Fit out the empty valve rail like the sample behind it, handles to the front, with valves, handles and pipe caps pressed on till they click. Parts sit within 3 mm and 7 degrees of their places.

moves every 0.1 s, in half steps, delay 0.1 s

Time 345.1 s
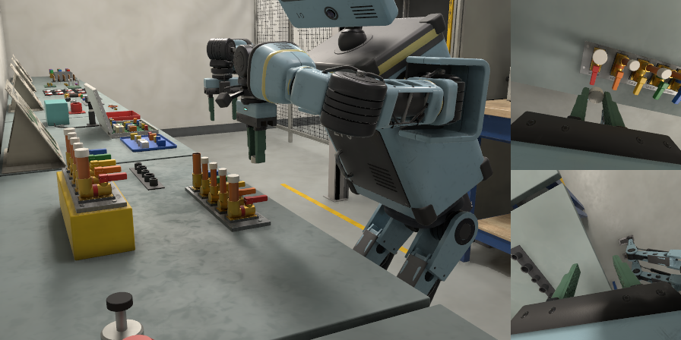C515 R473568660500600500597500525060e515535720 L497571532501600500458500591026e538532469

L429500573
L429502573
L432502568
L438500561
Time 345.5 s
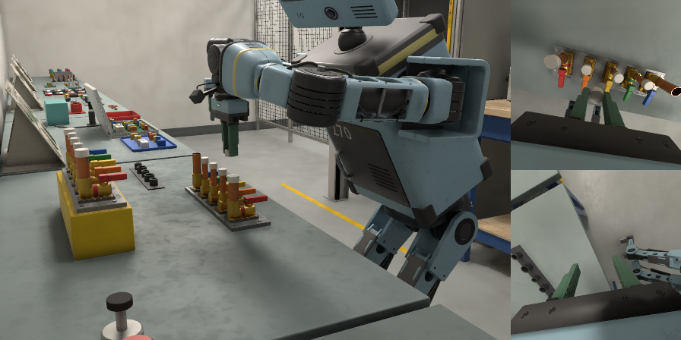C515 R473568660500600500597500525060e515535720 L482571548501600500458500591026e525530486

L448498551
L459500539
L471500526
L482500514
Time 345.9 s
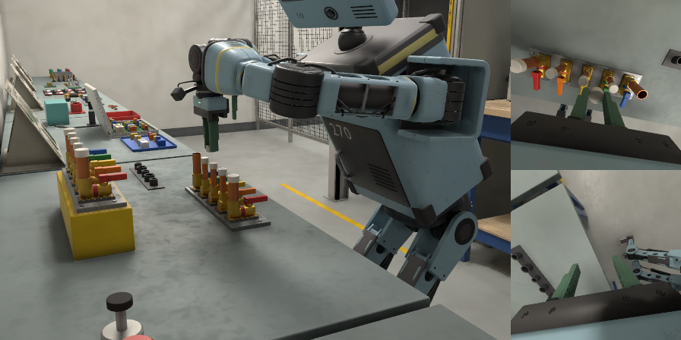C515 R473568660500600500597500525060e515535720 L470571560501600500458500591026e518529501

hold
L498500501
L500500500
hold
hold
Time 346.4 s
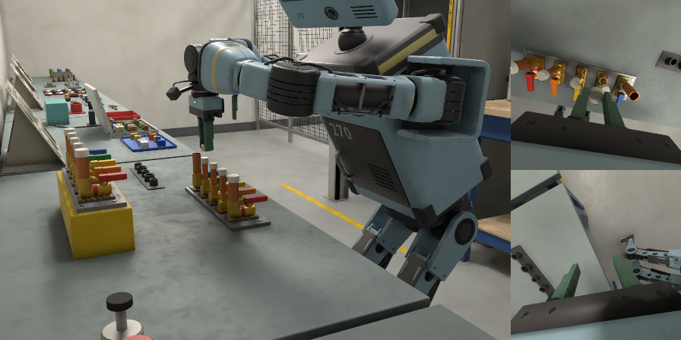C515 R473568660500600500597500525060e515535720 L468571562500600500458500591026e517529504

B500495500
B500488500
B500480500
B500474500
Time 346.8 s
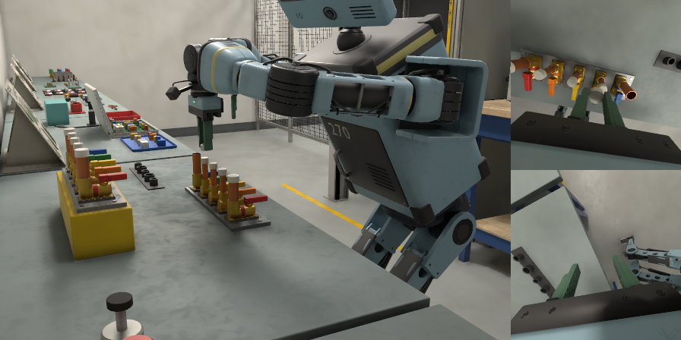C515 R472568662500600500597500525060e514535722 L467571564500600501458500591026e517529506

B500470500
B500470500
B499472500
B499478500
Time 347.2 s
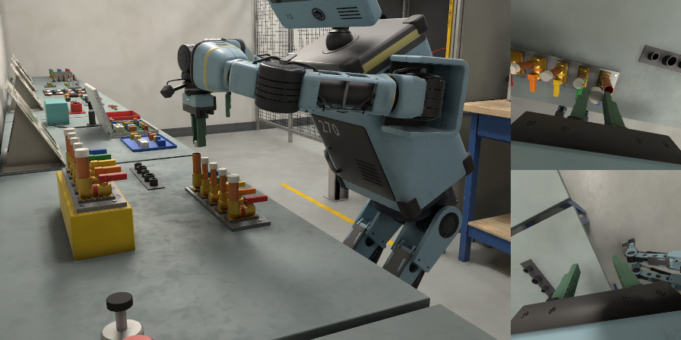C515 R467568673500600500597500525060e509535734 L462571575500600500458500591026e512529517

B500485500
B500493500
hold
hold
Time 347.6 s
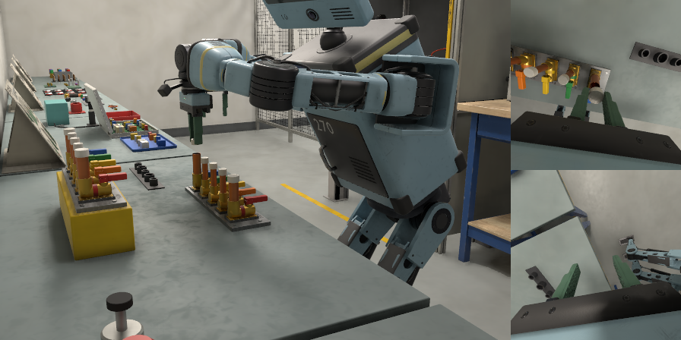C515 R464568680500600500597500525060e506535741 L459571582500600500458500591026e509529524

hold
hold
hold
hold
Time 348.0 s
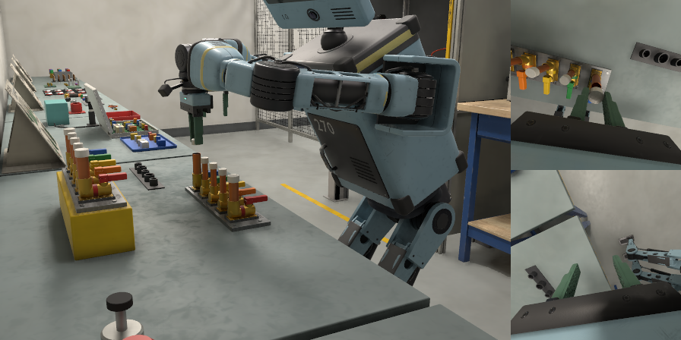C515 R464568679500600500597500525060e506535740 L460571582500600500458500591026e509529524

hold
L500506500
L499510498
L497514497
L499512498
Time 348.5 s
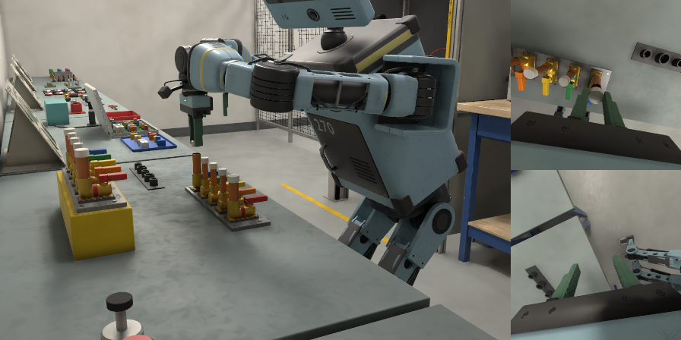C515 R464568680500600500597500525060e506535740 L460572582500600500458500591026e509530524

hold
L500502500
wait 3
L500502500
L500504502
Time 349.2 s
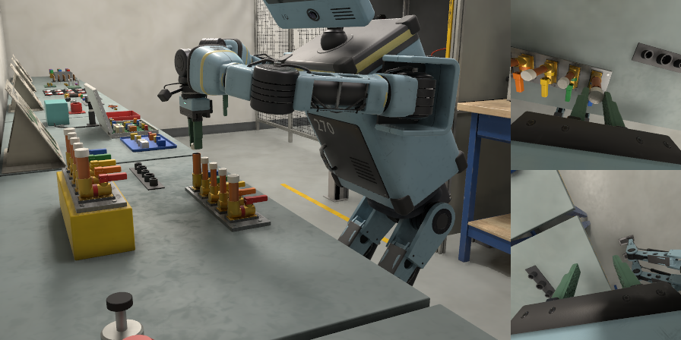C515 R464568679500600500597500525060e506535740 L459574581500600500458500591026e509531523

L500508502
L500510500
L500510500
L500508500
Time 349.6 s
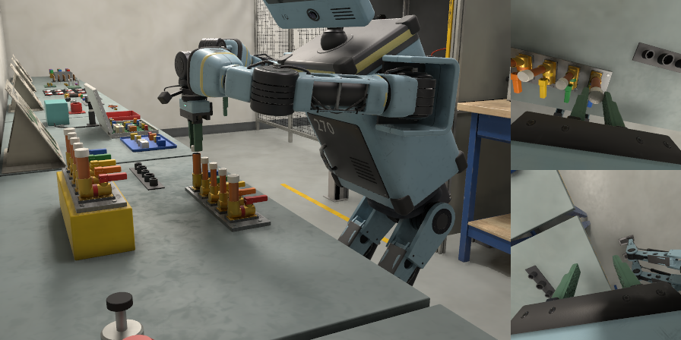C515 R464568680500600500597500525060e506535740 L459575582500600500458500591026e509531523

L500508500
L500508500
L500508500
L500508500
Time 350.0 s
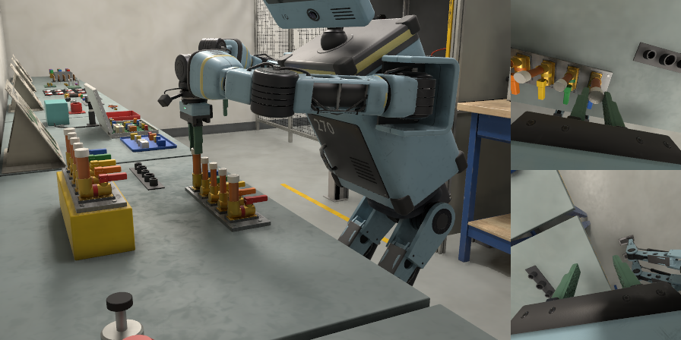C515 R464568680500600500597500525060e506535740 L459577582500600500458500591026e509532523

L500506498
L500506498
L500506500
hold
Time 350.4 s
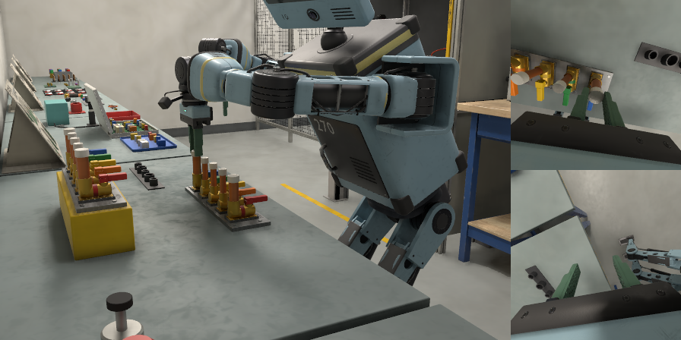C515 R464568680500600500597500525060e506535740 L459579581500600500458500591026e509533523

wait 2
L500500500
L500504500
L500506500
L500506500
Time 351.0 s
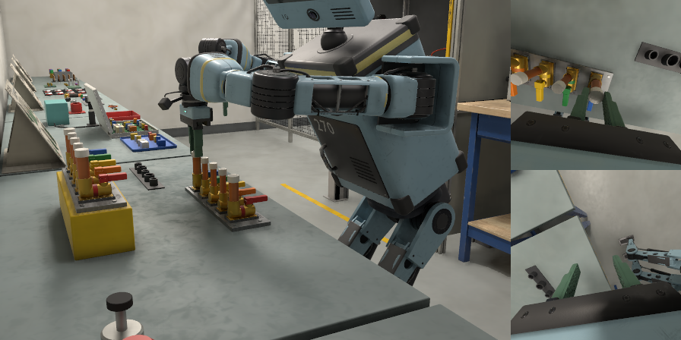C515 R464568680500600500597500525060e506535740 L459579582500600500458500591026e509534523

L500506500
L500508500
hold
hold
hold
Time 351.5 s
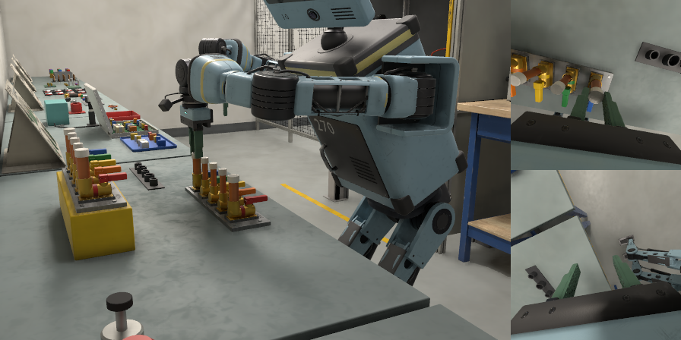C515 R464568680500600500597500525060e506535740 L459580582500600500458500591026e509534523

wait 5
L500500500
L499498498500500500518
hold
L500498500
hold
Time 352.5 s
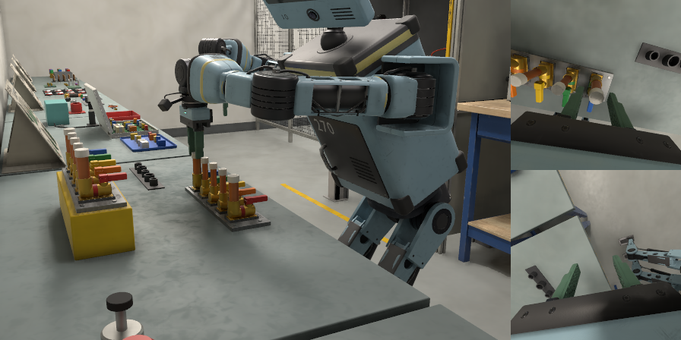C515 R464568679500600500597500525060e506535740 L459580581500600500458500591044e509534523

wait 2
L500498500
L500496500
L500494500
L500494502
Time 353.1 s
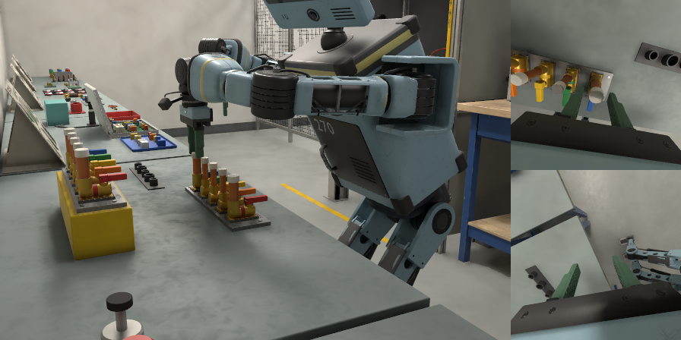C515 R464568679500600500597500525060e506535740 L459579581500600500458500591044e509534523

L500492502
L500488500
L500486498
L500486498
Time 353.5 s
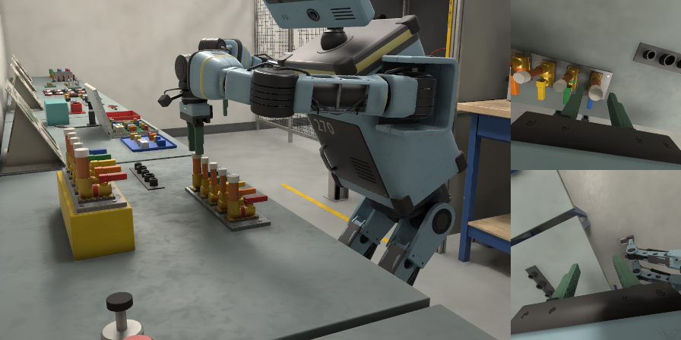C515 R464568680500600500597500525060e506535740 L459577582500600500458500591044e509532523

L500484500
L502480500
L504478501500500500504
L507478498
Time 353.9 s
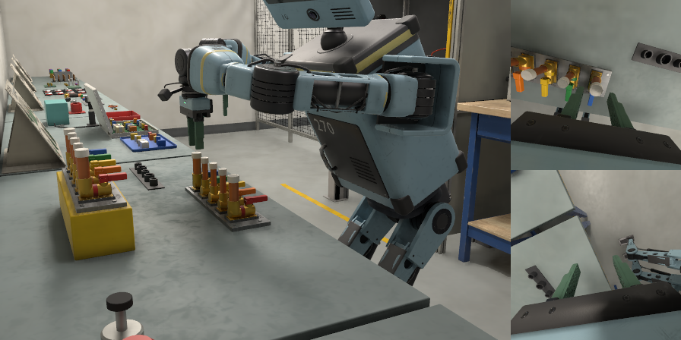C515 R464568680500600500597500525060e506535740 L460573581500600500458500591044e509530523

L510480494498502500500
L514482493500508500500
L516484494500514500500
L519486490500520500500
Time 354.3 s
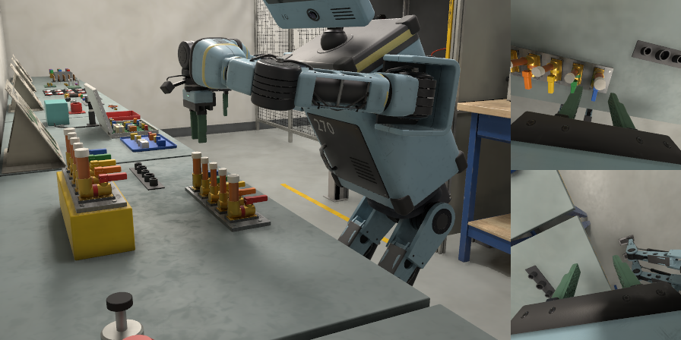C515 R464568680500600500597500525060e506535740 L462569580500600500462500592048e510528522

L521488491500526500503e509486482
L523492491500532500500
L523494489500536500503
L525496490500536498500
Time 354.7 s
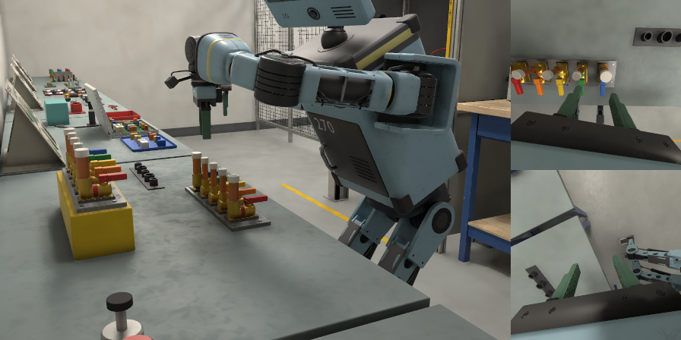C515 R464568679500600500597500525060e507534740 L466566579499600500479500598051e511526518

L525494490500536500500
L525496490500538500500e511480480
L523496489498538500504
L523494489500536500500e511486482
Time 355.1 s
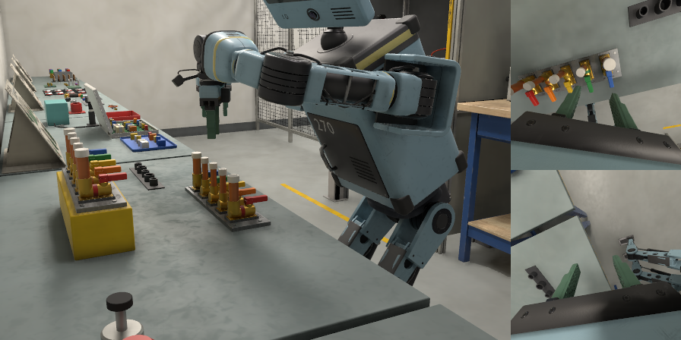C515 R464568680500600500597500525060e506534740 L472566576500600500511500599057e514525513

L523494489500536498500
L523496489500538498500
L523496489500538500504
L523496489500536500500
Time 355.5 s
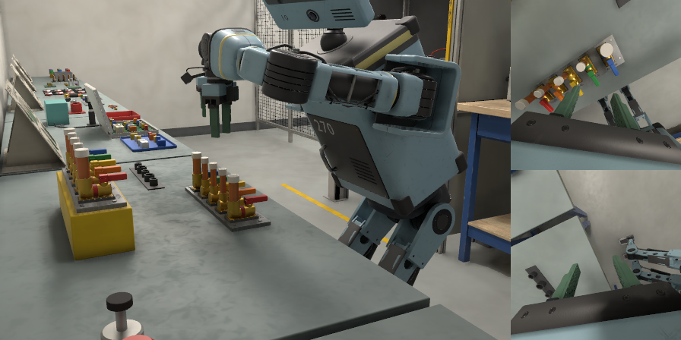C515 R464568679500600500597500525060e506535740 L477564574500600500538500592061e516523509

L523496489500536500500
L523496489500538500500e510492484
L523496489500538500504e517476481
L523494489500536498500
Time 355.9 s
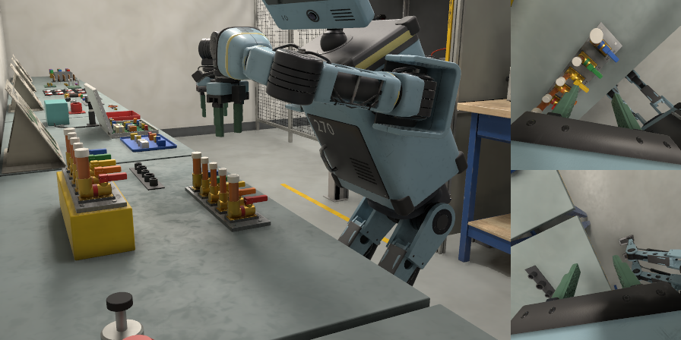C515 R464568679500600500597500525060e506535740 L482564571499600500563501578065e518523505

L525494490500536498500
L525498490500538500500
L523496489500538500504
L523494489500536500500
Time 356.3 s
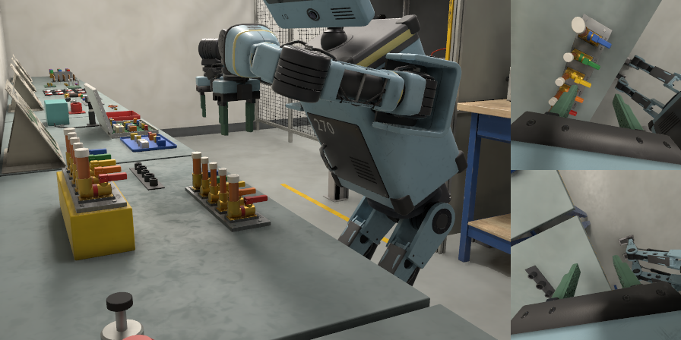C515 R464568679500600500597500525060e506534740 L488562569499600500582501557069e521521501

L523494491498536500500
L523496491498538500500
L523496489500538498504e512488484
L525496490500536498500
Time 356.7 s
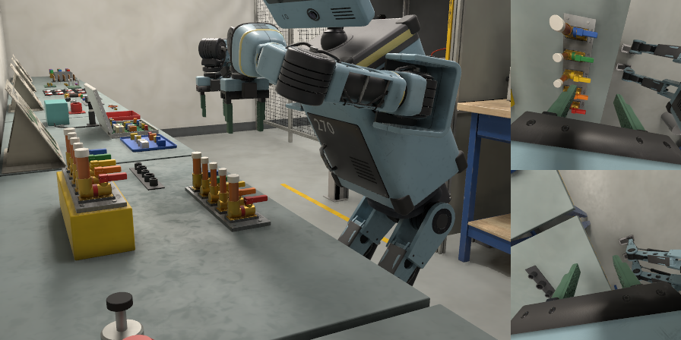C515 R464568680500600500597500525060e506534740 L493561567500600499595500531073e523522498

L525494490500536500500
L523496489500538500500
Re500500498 L521496489500538500503e516490485
L523496489500536500500
